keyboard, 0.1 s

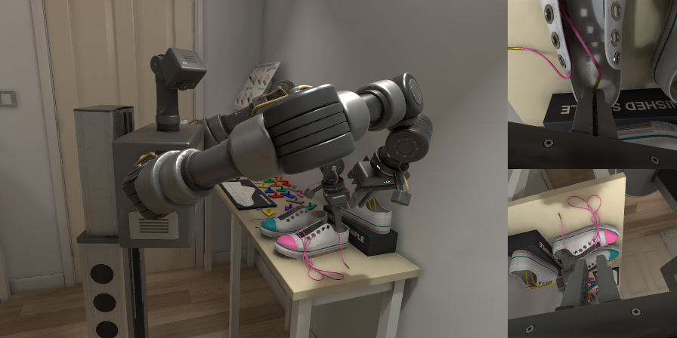R 248 248 699, -19 82 55, -94 0 -33, 12. L 290 420 972, 23 97 8, -5 -7 100, 2. Base. Camera 507, 1 25 97, 100 -4 0

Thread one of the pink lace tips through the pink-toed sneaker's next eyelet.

L> d1 r2 s3 i2 e9 j1 x2
